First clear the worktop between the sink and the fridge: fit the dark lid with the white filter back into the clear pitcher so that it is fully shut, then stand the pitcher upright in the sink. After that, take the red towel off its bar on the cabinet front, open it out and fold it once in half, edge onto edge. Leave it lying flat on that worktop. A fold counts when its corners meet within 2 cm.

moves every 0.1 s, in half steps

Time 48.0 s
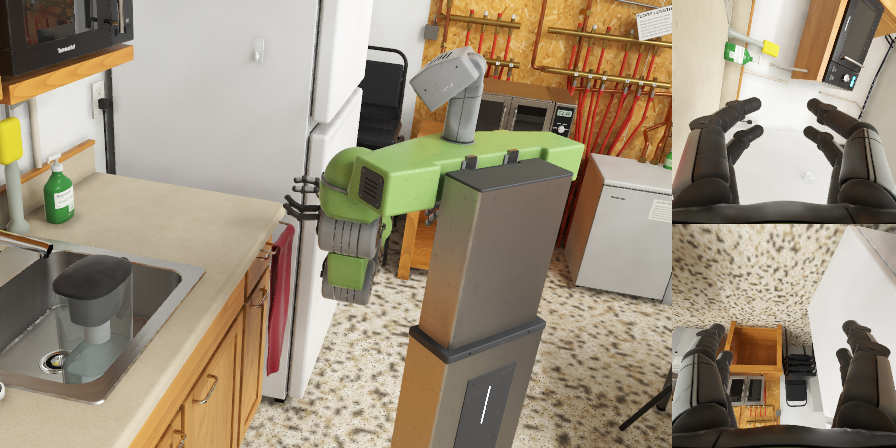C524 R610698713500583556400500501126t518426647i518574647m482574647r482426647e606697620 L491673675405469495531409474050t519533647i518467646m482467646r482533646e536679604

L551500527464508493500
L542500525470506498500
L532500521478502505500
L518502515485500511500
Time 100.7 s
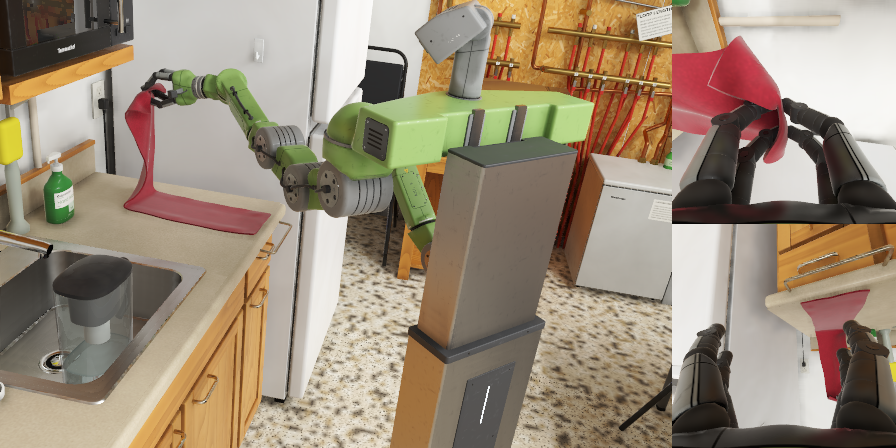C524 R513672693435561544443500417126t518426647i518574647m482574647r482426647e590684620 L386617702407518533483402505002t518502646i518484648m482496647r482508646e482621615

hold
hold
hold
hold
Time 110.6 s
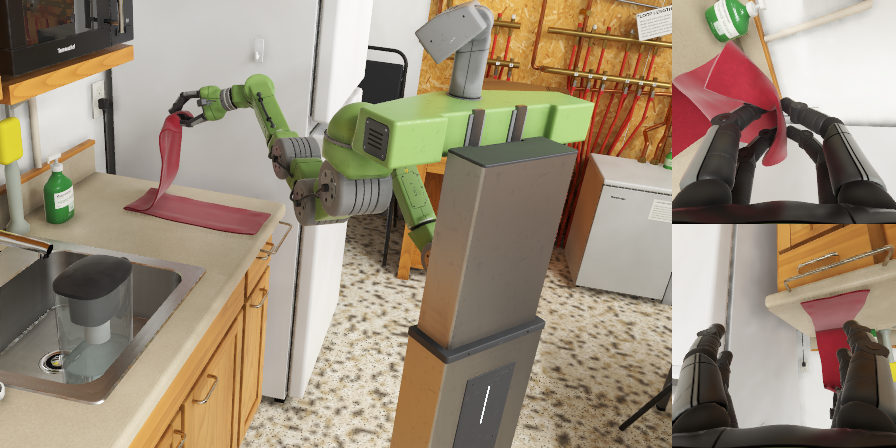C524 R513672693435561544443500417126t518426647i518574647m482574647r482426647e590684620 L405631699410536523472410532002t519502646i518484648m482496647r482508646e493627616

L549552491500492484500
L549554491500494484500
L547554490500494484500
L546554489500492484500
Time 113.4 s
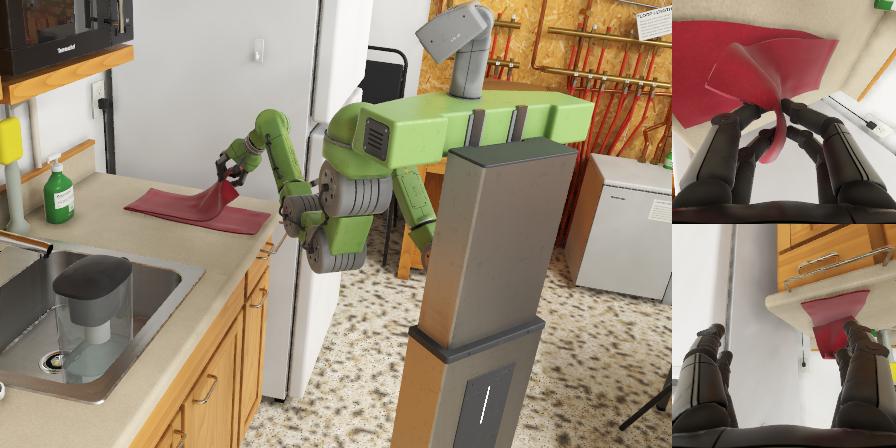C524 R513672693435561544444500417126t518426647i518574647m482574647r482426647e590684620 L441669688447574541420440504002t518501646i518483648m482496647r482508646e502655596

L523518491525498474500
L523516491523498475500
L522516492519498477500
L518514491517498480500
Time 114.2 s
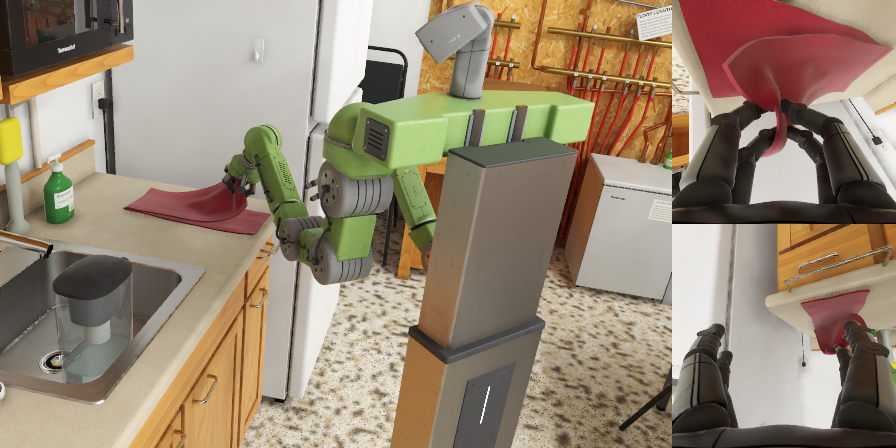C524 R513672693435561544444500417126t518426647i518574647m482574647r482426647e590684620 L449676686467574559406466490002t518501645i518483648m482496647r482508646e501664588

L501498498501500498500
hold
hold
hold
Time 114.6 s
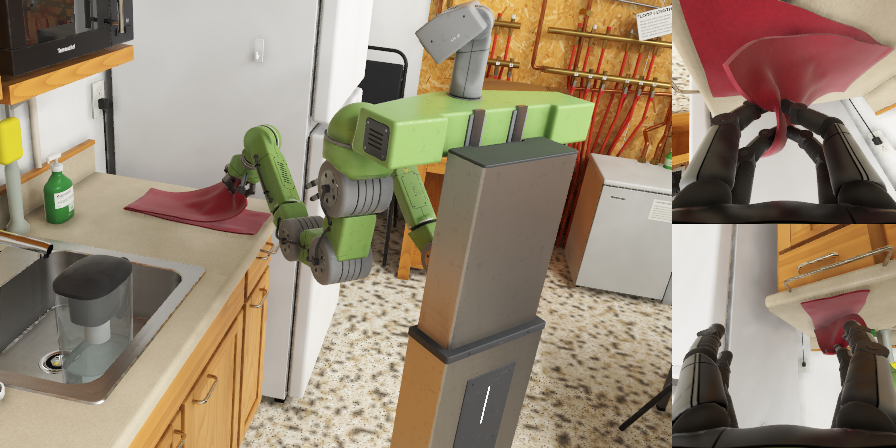C524 R513672693435561544443500417126t518426647i518574647m482574647r482426647e590684620 L449676686468574559406467490002t518501645i518483648m482496647r482508646e501664588

L503498500495500496500
L506500502491502492500
L511500506486504486500
L514500509480506481500
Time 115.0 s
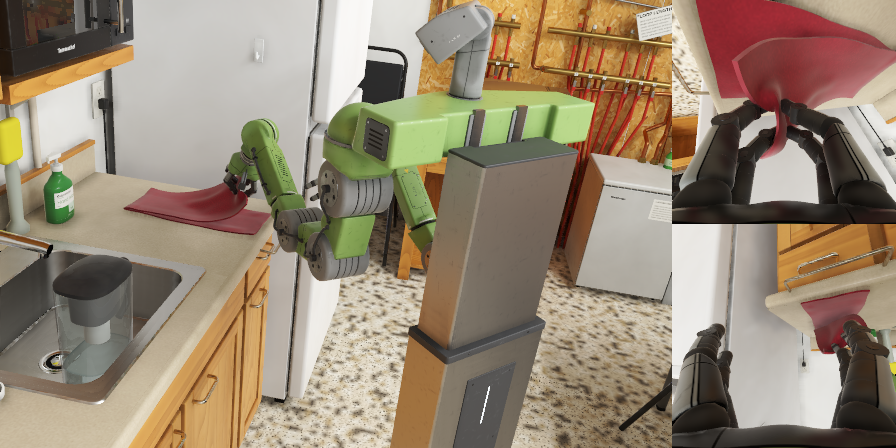C524 R513672693435561545443500418126t518426647i518574647m482574647r482426647e590684620 L451676687475580554404474494002t518501645i518483649m482496647r482508646e499660591

L515500510477506478500t501477486
L514500509477506478500
L512498505481504482500
L509496502486502488500
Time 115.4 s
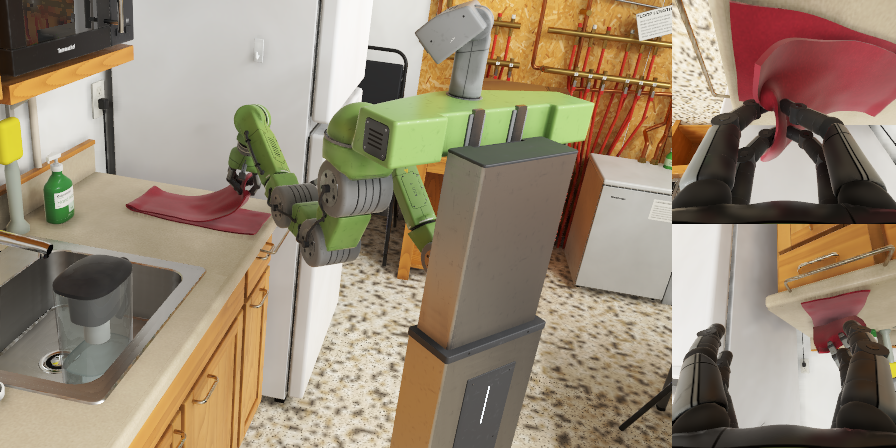C524 R513672693435561545443500418126t518426647i518574647m482574647r482426647e590684620 L453677689488591541401487501002t518501645i518483649m482496647r482508646e495650599

L506496499494502495500
L504498498
hold
hold
hold
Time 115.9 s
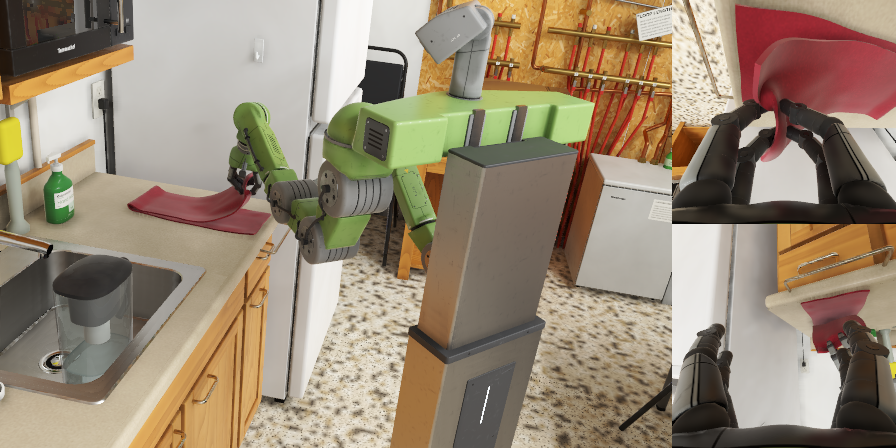C524 R513672693435561545443500417126t518426647i518574647m482574647r482426647e590684620 L454677689490591540401488501002t518501645i518483649m482496647r482508646e494648601

L501502496496498499500
L502504494490494499500
L505512494486492498500
L508518494484492500500
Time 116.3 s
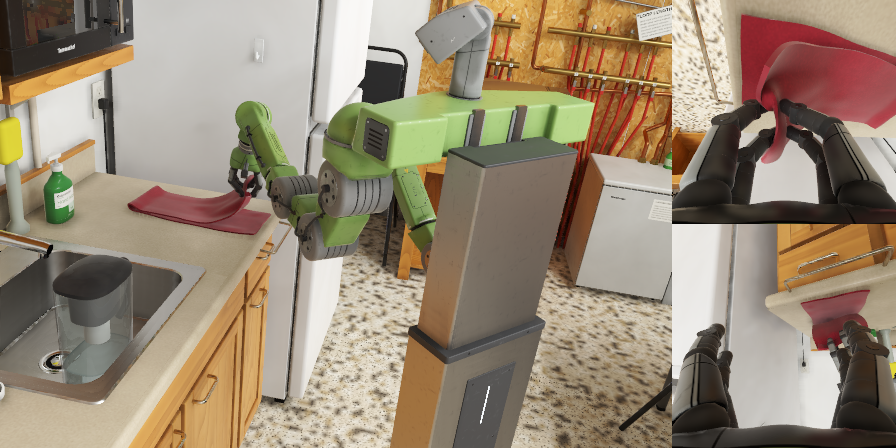C524 R513672693435561545443500418126t518426647i518574647m482574647r482426647e590684620 L454679688489594532401489498002t518501645i518483649m482496647r482508646e494646602

L509522492487496500500
L512526492492502501500
L512528495497508500500
L514526496500510500500
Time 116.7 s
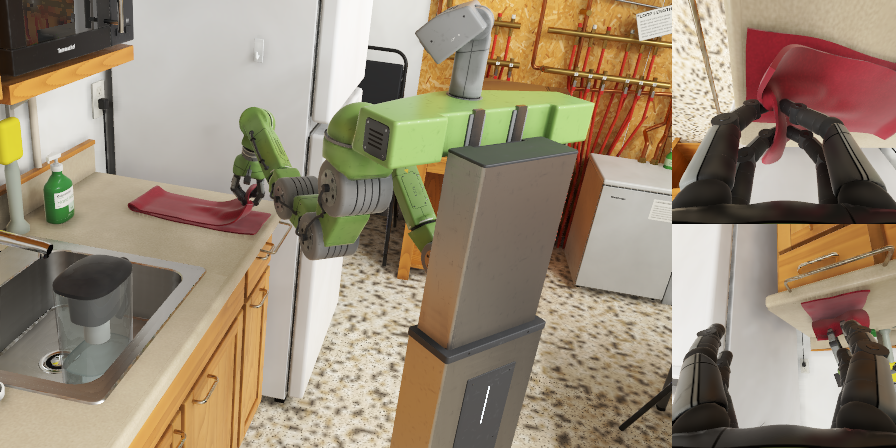C524 R513672693435561544443500417126t518426647i518574647m482574647r482426647e590684620 L457686687489596527401488501002t518501645i518483649m482496647r482508646e496646603

L511518496501508498500
L507514498
L501506498503502500500
hold
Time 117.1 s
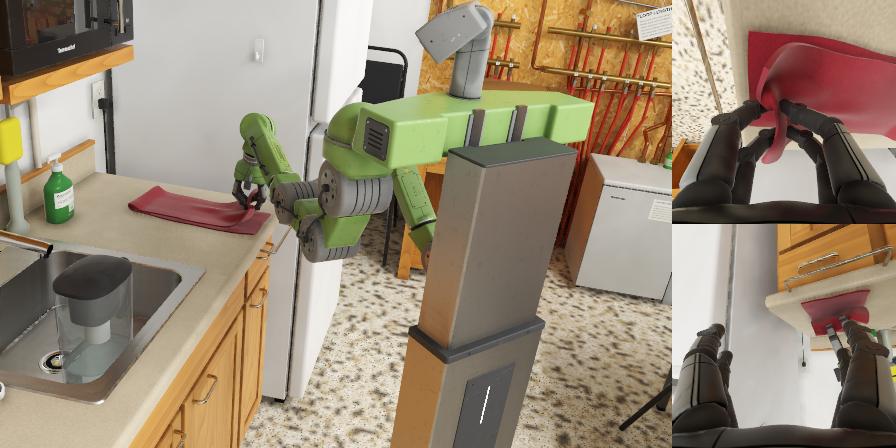C524 R513672693435561544443500417126t518426647i518574647m482574647r482426647e590684620 L458688687490595529401488504002t518501645i518483649m482496647r482508646e496649602

hold
L503498497
hold
L504500498499502504500
L504504501498502509500
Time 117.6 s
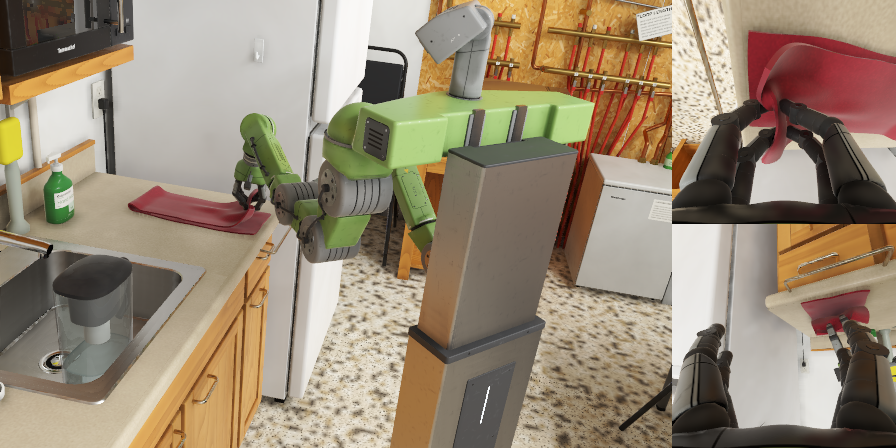C524 R513672693435561544443500417126t518426647i518574647m482574647r482426647e590684620 L458688687489595528401487505002t518501645i518483649m482496647r482508646e497649602

L507510504500502516500
L510514503499502523500
L513516503499504526500
L512516505498504527500
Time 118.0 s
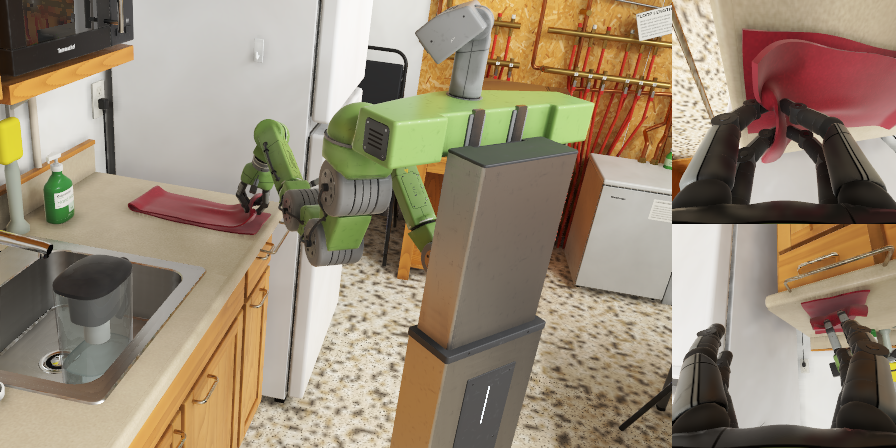C524 R513672693435561544443500417126t518426647i518574647m482574647r482426647e590684620 L459691689476593528404473507002t518501645i518483649m482496647r482508646e502653601

L512518505498504527500
L512516505499504526500
L509512502500502518500
L506508499500502513500
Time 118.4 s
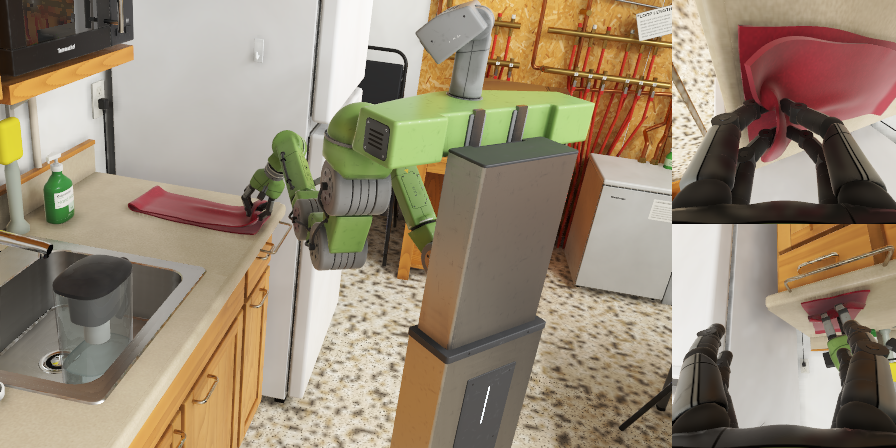C524 R513672693435561544443500417126t518426647i518574647m482574647r482426647e590684620 L461695690460588528410457509002t518501646i518483649m482496647r482508646e507658600

hold
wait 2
Lt500478486m500535475r500468480
Lt500487491i500531483m500524484r500477487
Lt500507499i500511494m500501496r500498497
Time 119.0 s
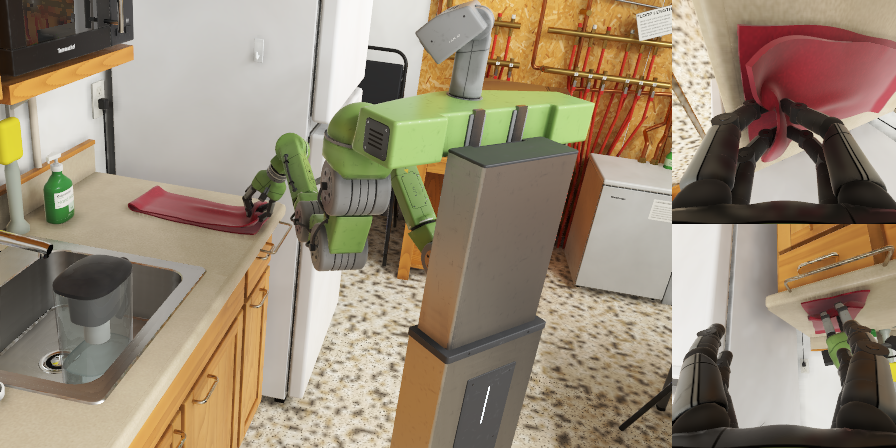C524 R513672693435561544443500417126t518426647i518574647m482574647r482426647e590684620 L461695690458587528412454510002t518501646i518483649m482496647r482508646e508658600

Lt500520501i500496498m500483499r500513501
Lt500521501i500492498m500481499r500516501
Lt500519501i500488500m500481500r500517502
Lt500507501i500493501m500491501r500508501
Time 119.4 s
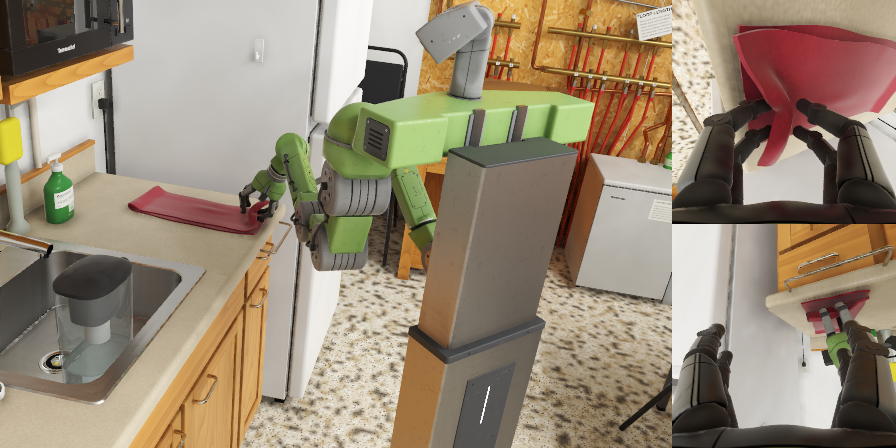C524 R513672693435561544443500417126t518426647i518574647m482574647r482426647e590684620 L461695690458587528412454510024t518521646i518481646m482481646r482519646e508659600

Lt500500501i500498500m500498500r500502500
Lt500497500m500502500r500499500
Li500501500
Lr500499500
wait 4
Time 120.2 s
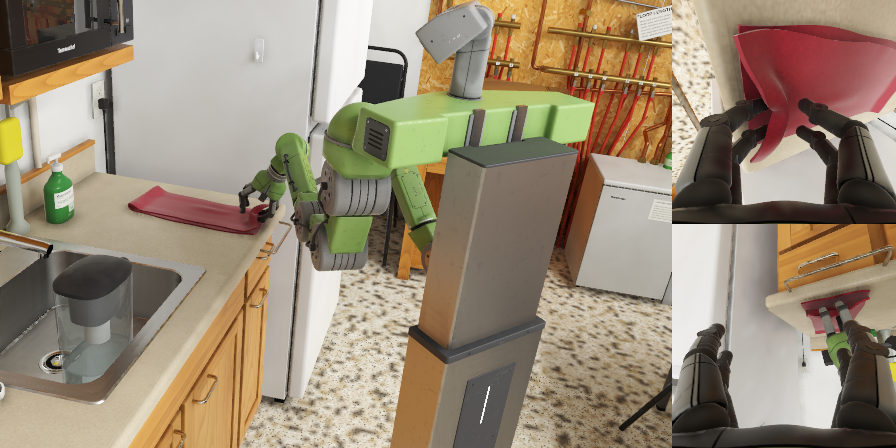C524 R513672693435561544443500417126t518426647i518574647m482574647r482426647e590684620 L461695690458587528412454510030t518523646i518477646m482477646r482523647e508659600

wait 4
L503496497
L505492497
L512486495
L518478494
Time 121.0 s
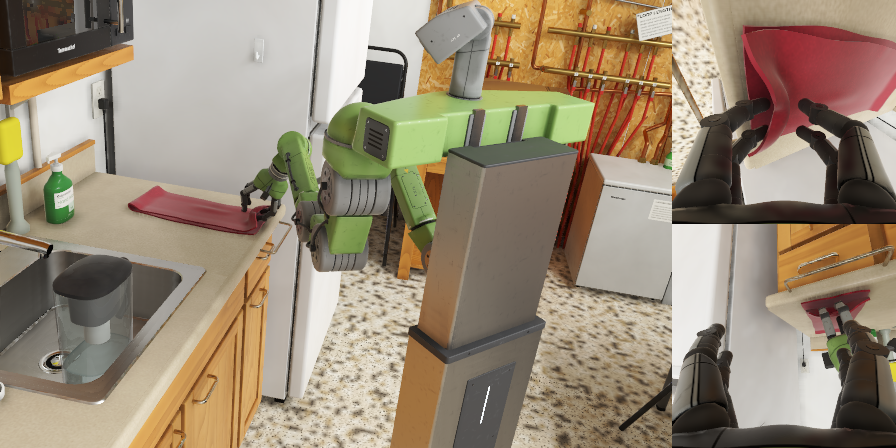C524 R513672693435561544444500417126t518426647i518574647m482574647r482426647e590684620 L463693689458587528412454510030t518523646i518477646m482477646r482523647e509658600

L522466492499500502500
L523454491495500503500
L525440489492500504500
L525426489488500505500
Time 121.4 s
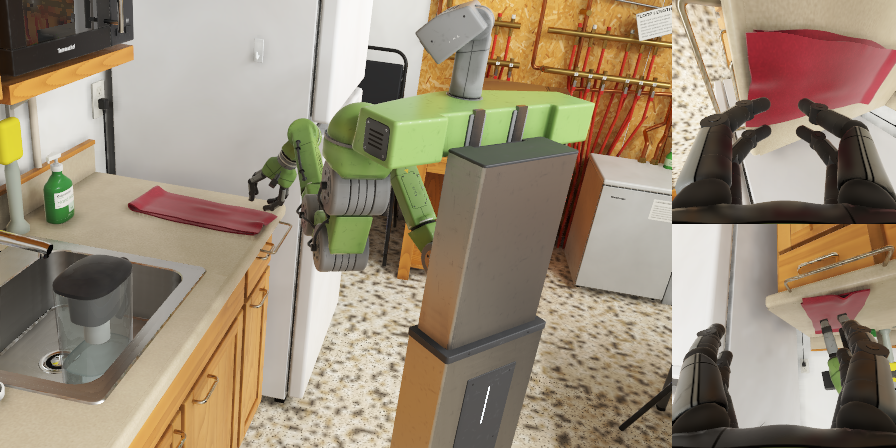C524 R513672693435561544443500417126t518426647i518574647m482574647r482426647e590684620 L468683688456587525413453512030t518523646i518477646m482477646r482523647e511654600

L525416489485500506500
L526414488485500506500
L526416488485500506500
L523424488485500506500
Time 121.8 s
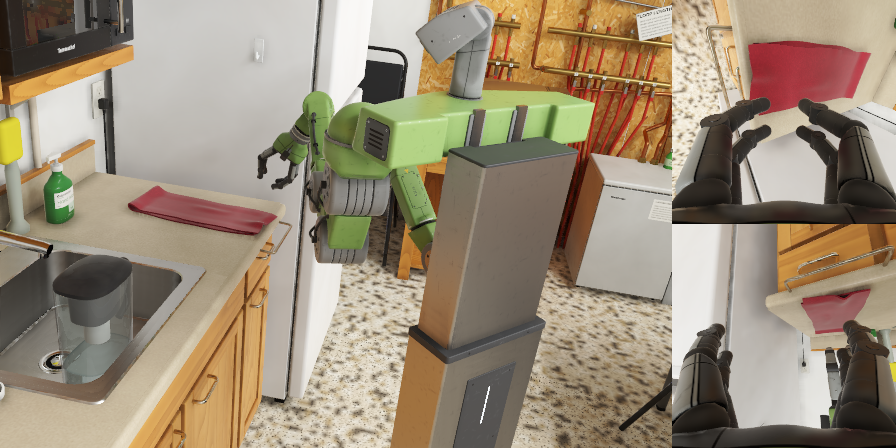C524 R513672693435561544443500418126t518426647i518574647m482574647r482426647e590684620 L473665685453587516415450518030t518523646i518477646m482477646r482523647e514642605

L516442490489500504500
L511460493493500502500
L507480495
hold
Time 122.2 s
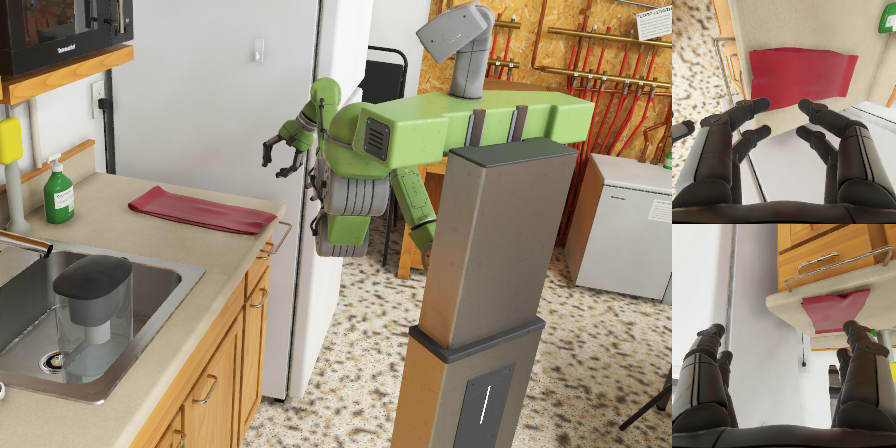C524 R513672693435561544443500418126t518426647i518574647m482574647r482426647e590684620 L475658685451587512416450520030t518523646i518477646m482477646r482523647e515634607

hold
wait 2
L498510499498500499500t500503500i500497500m500497500r500503500
L497526503498498496500t500509500i500491500m500491500r500508500
L497546510499498494500t500514500i500486500m500486500r500514500
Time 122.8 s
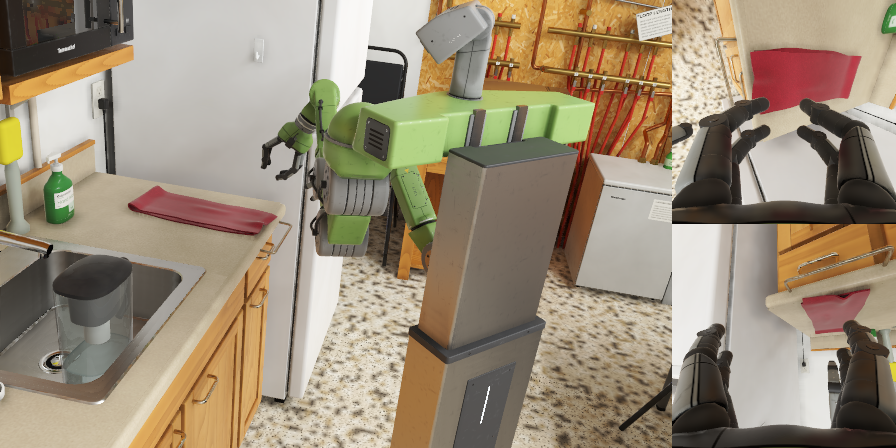C524 R513672693435561545443500418126t518426647i518574647m482574647r482426647e590684620 L475661685452587510415451520036t518526647i518474647m482474646r482526647e515635607

L497564513499498492500t500512500i500488500m500488500r500512500
L496576515499496489500i500492500m500492500
L494578516499496489500
L494576516499496489500
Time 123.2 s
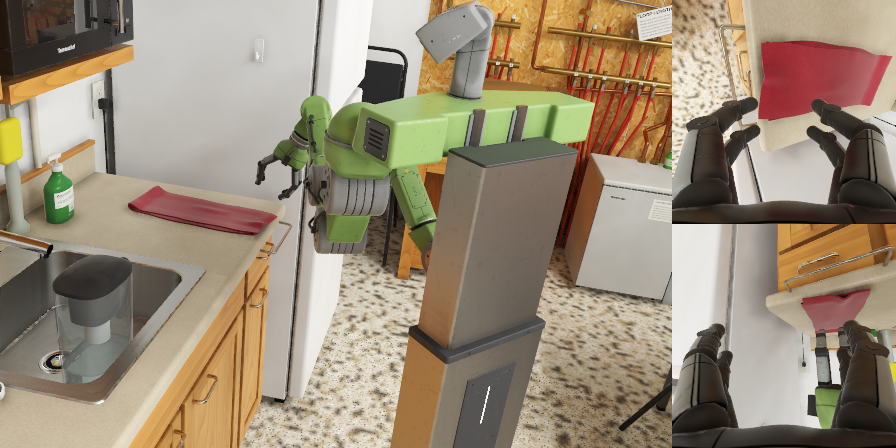C524 R513672693435561544443500418126t518426647i518574647m482574647r482426647e590684620 L474674688458590508412457518059t518538647i518463647m482463647r482537647e512641610

L494574513499498489500
L497566510499498492500
L498558509501498496500
L499546507503500497500
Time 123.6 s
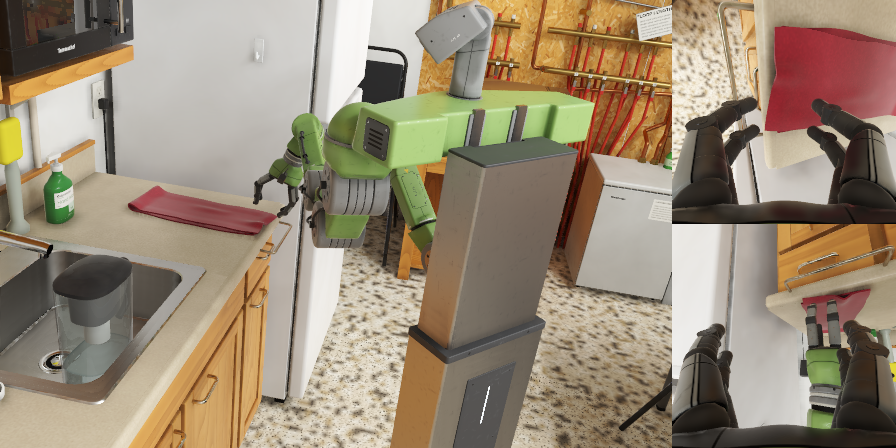C524 R513672693435561545443500418126t518426647i518574647m482574647r482426647e590684620 L474692692464593505408464517060t518538647i518462647m482462647r482537647e510645613

L499536504
L499526502
L500516500
L501506498
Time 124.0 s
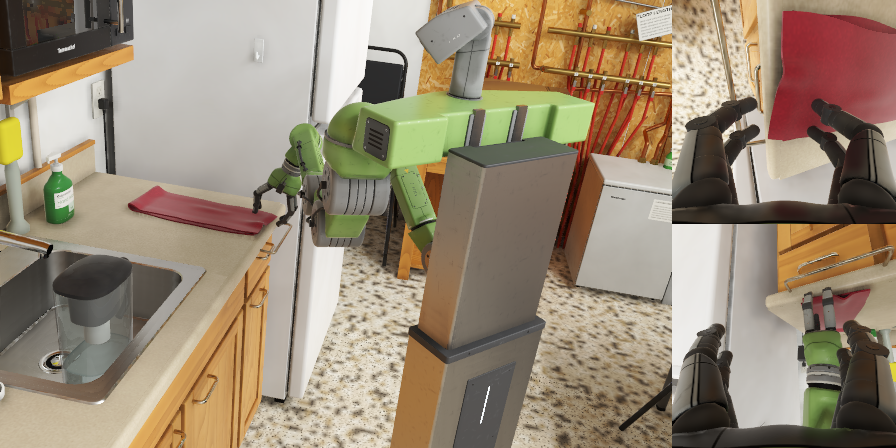C524 R513672693435561544443500418126t518426647i518574647m482574647r482426647e590684620 L473698693465593506408464517060t518538647i518462647m482462647r482537647e510648614

hold
hold
L500498497
hold
L497500500
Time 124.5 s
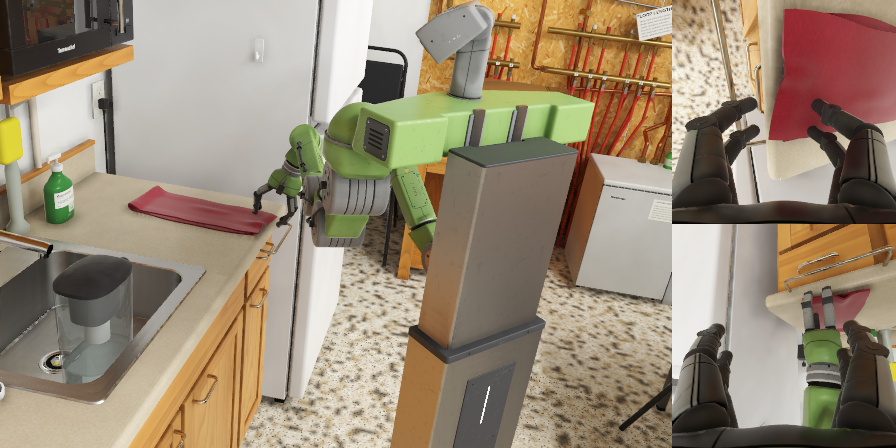C524 R513672693435561544443500417126t518426647i518574647m482574647r482426647e590684620 L473698693465593507408464517060t518538647i518462647m482462647r482537647e510648613

L495500503
L491502508
L490502509
L491502508
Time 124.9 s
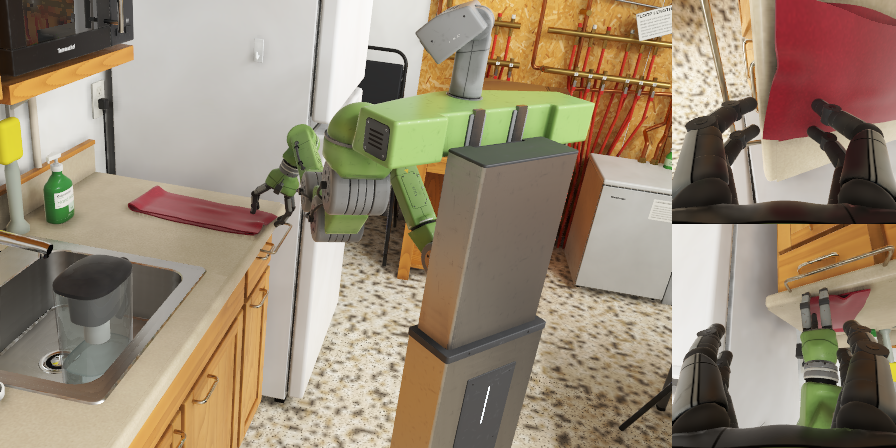C524 R513672693435561544443500418126t518426647i518574647m482574647r482426647e590684620 L472699695465593506408464517060t518538647i518462647m482462647r482537647e509646615

L491498508
L491496505
L491496505
L492496506
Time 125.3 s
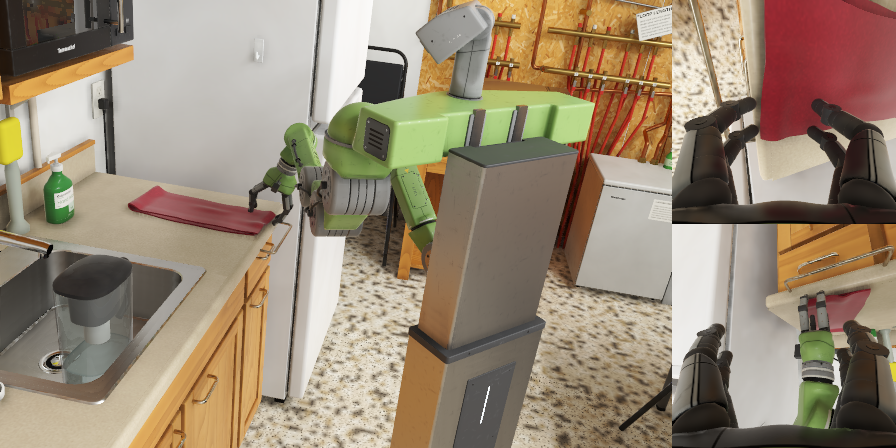C524 R513672693435561545443500418126t518426647i518574647m482574647r482426647e590684620 L470699697465593506408464517061t518538647i518461647m482461646r482537647e508644617

L492498506
L492500504
L489500504i500502500m500502500
L488500505
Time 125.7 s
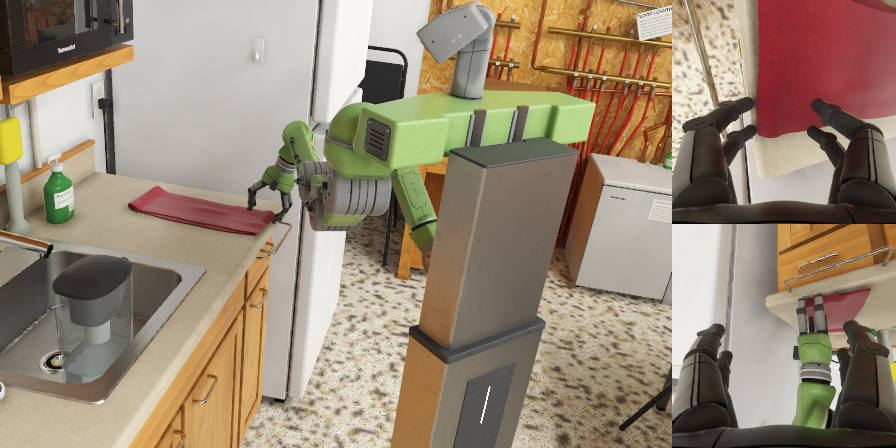C524 R513672693435561545443500417126t518426647i518574647m482574647r482426647e590684620 L469698699466594506408465517064t518538647i518458647m482458646r482537647e507642619

L488500505i500505500m500505500
Li500507500m500507500
L490500502i500508500m500508500
Li500510500m500510500
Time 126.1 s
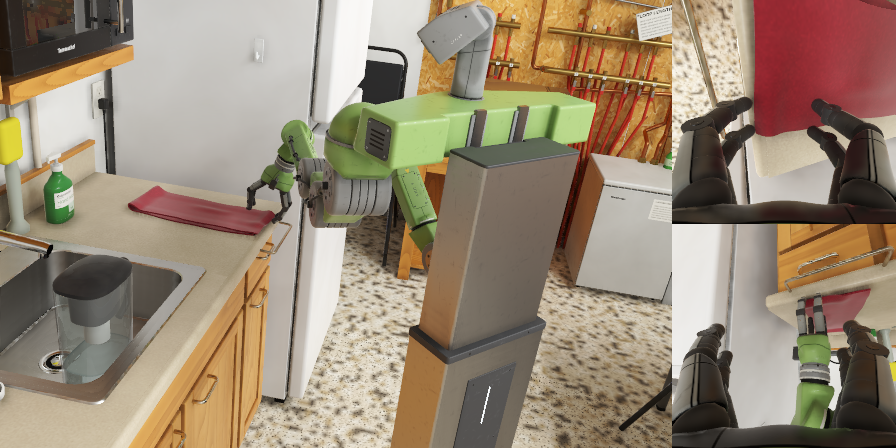C524 R513672693434561545443499418126t518426647i518574647m482574647r482426647e590684620 L468698699466594506408466518066t518538647i518456647m482456647r482537647e506640620

L493502502i500511500m500511500
L497502500i500512499m500512500
L501502498i500513499m500513500
L503502497i500512499m500512499
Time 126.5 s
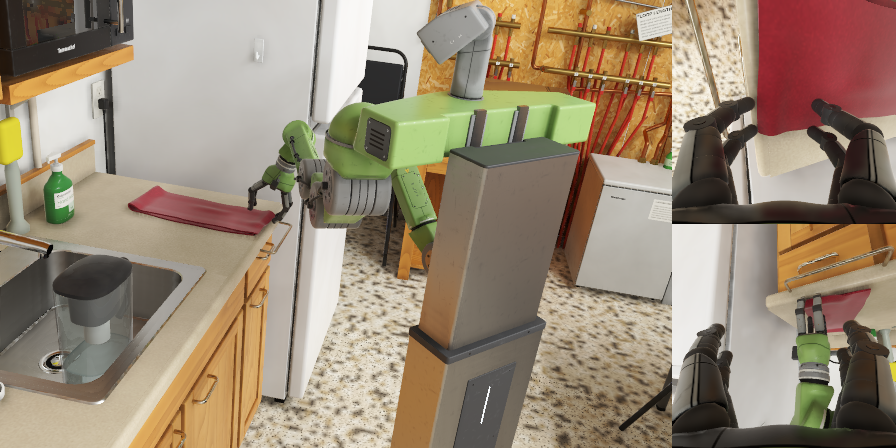C524 R513672693434561544444499417126t518426647i518574647m482574647r482426647e590684620 L469698699466594506408466517062t518538647i518460647m482460647r482537647e507640620

L503500497i500512499m500511499
L503500497m500510499
L503498497
hold
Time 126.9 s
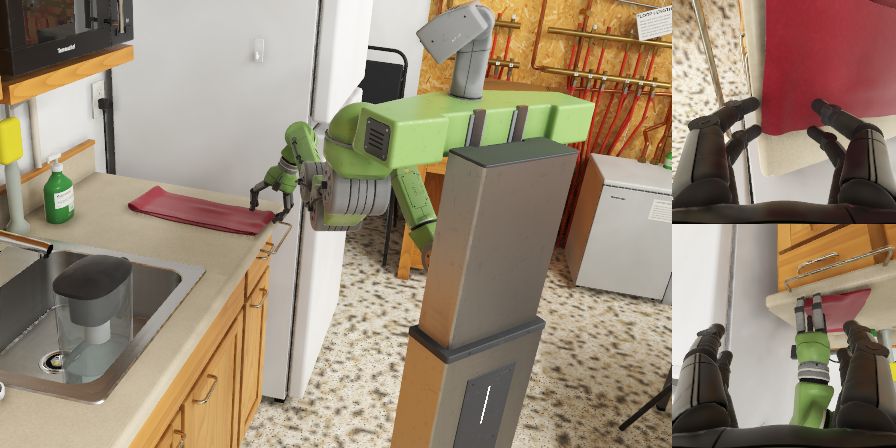C524 R513672693435561544443499417126t518426647i518574647m482574647r482426647e590684620 L471699699466594506408465517057t518538647i518465647m482465647r482537647e508642619

Li500506499m500506499
Li500505499m500505499
Li500504499m500504499
Lt500497500r500497500
L500492497t500495500i500501500m500501500r500495500
L500488497t500495500i500501500m500501500
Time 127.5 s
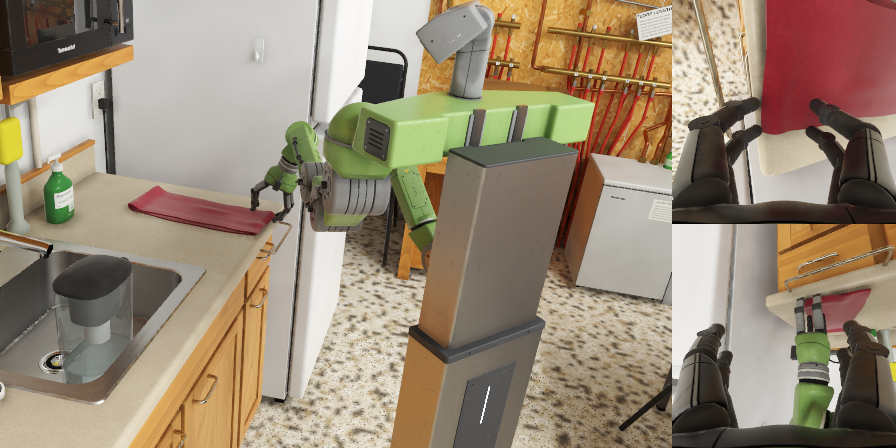C524 R513672693435561544443499417126t518426647i518574647m482574647r482426647e590684620 L471698699465594506408465517054t518536647i518465646m482465646r482536647e508642619

L504486495t500495500i500499500m500500501r500495500
L509488495500500503500t500495500i500499500m500499500r500495500
L512492495t500495500r500495500
L512496495502500504500t500495500r500495500
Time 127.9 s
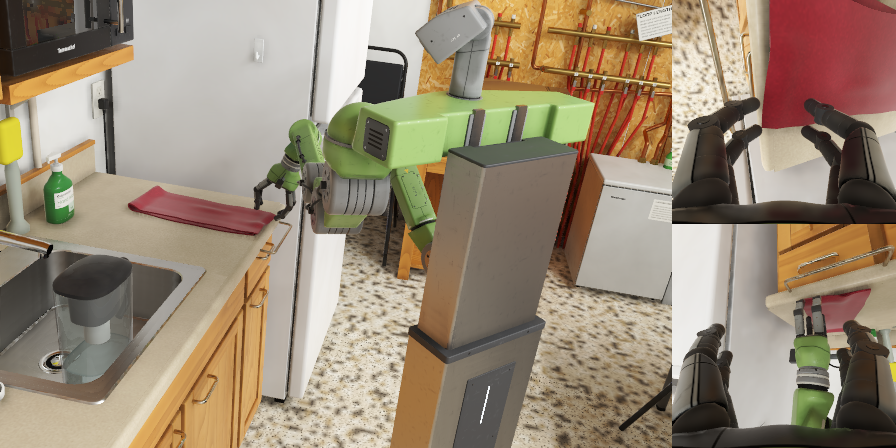C524 R513672693435561544443500417126t518426647i518574647m482574647r482426647e590684620 L472696699464593507409463517048t518529647i518465646m482465647r482529647e509642619

L511500493502500504500t500495500r500495500
L511502493501500506500t500495500r500495500
L512500495t500495500r500495500
L512502495502500504500t500495500r500495500
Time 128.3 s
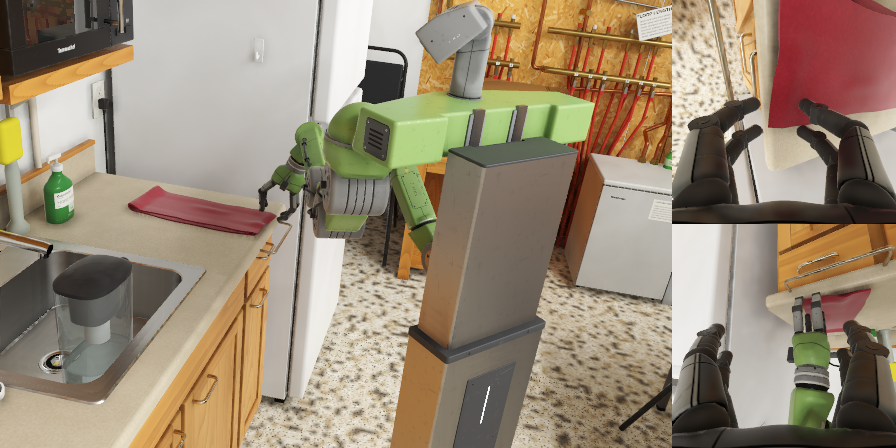C524 R513672693435561544443500417126t518426647i518574647m482574647r482426647e590684620 L474697698461592507410460517042t518523647i518465646m482465646r482524647e511645617

L512500495502500504500t500495500r500495500
L511500493501500506500t500495500r500495500
L511502493t500495500r500495500
L512502495500500503500t500495500r500495500
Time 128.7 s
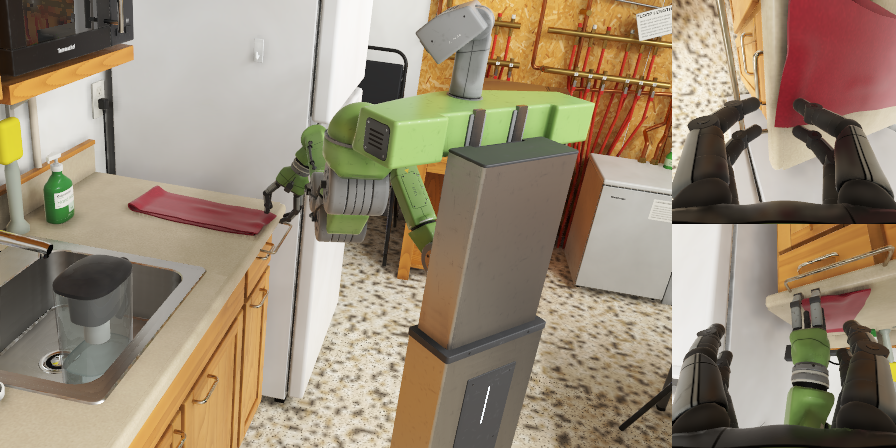C524 R513672693435561544444500417126t518426647i518574647m482574647r482426647e590684620 L477697698458590508411457516035t518516647i518465646m482465646r482518647e514647616

L509500495500500503500t500495500r500495500
L507500495500500503500t500495500r500495500
Lt500495500r500495500
Lt500495500r500495500
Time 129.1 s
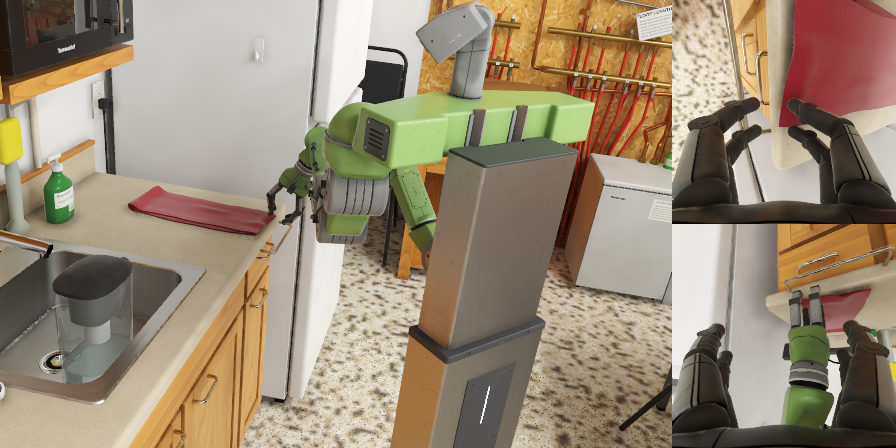C524 R513672693435561544443500417126t518426647i518574647m482574647r482426647e590684620 L478697697456590508412456516029t518510647i518465646m482465646r482512647e515648616

Lt500495500r500495500
Lt500495500r500495500
Lt500496500r500494500
Lt500498499i500504500m500504500r500496499
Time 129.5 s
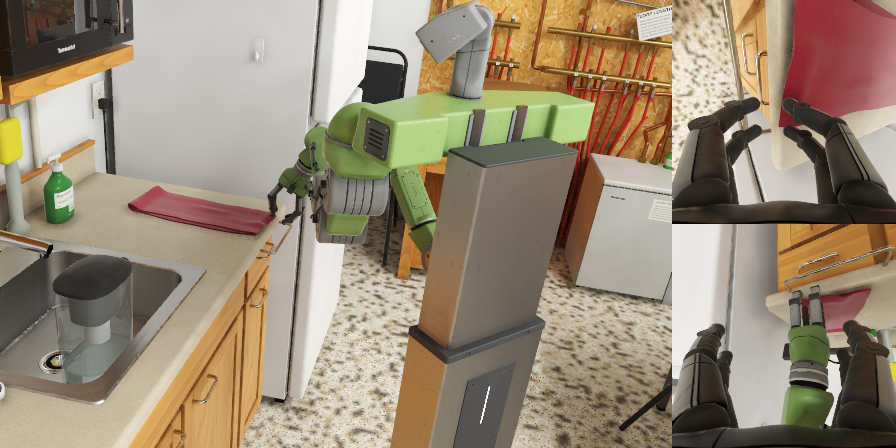C524 R513672693435561544444500417126t518426647i518574647m482574647r482426647e590684620 L478698697456590508412456516023t518505647i518465646m482465646r482506647e515648616

Lt500492495i500515497m500516497r500487493
Lt500499500i500501500m500501500r500498500
Lt500501501i500503500m500503500
L494496498500498500500i500502502m500502502
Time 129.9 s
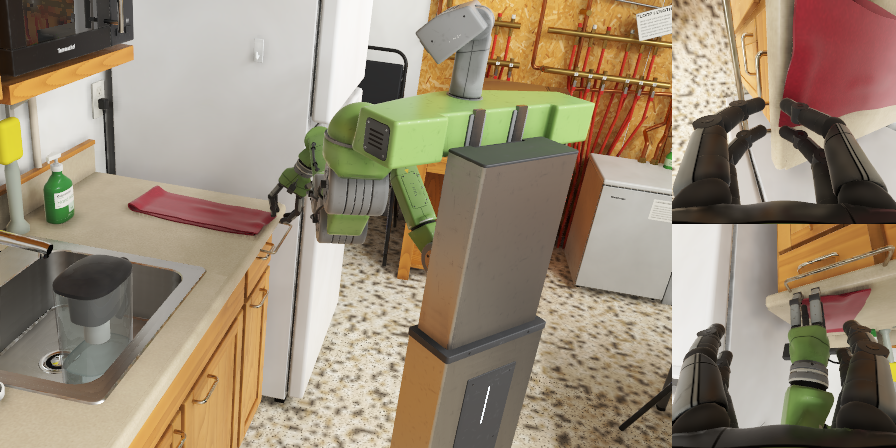C524 R513672693435561544443500417126t518426647i518574647m482574647r482426647e590684620 L478698697456590508412456516016t518503646i518471646m482471646r482503646e515648616

L487494500501496498500i500504501m500504501
L480492502501492498500i500504500m500504500
L476492501500490497500i500505500m500506500
L476492501500494497500i500505500
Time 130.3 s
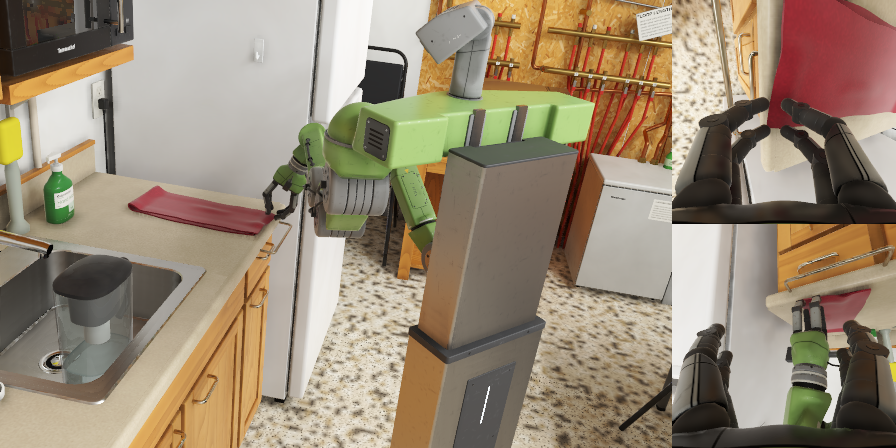C524 R513672693435561544443500418126t518426647i518574647m482574647r482426647e590684620 L474696698457590505410457511011t518504646i518477647m482477647r482503647e513644618

L479496501501496498500i500505500m500505500
L486502498i500505500m500505500
L493506499i500505500m500505500
L498504499500500500500i500505500m500505500
